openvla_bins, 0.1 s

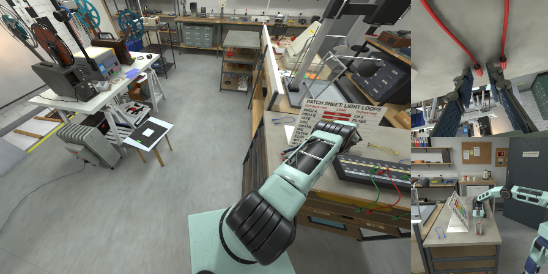R 503 99 838, -62 37 69, -26 74 -62, 27. Base. Camera 1588, 0 -65 -76

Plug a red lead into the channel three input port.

128 128 128 128 128 128 49 128 128 128
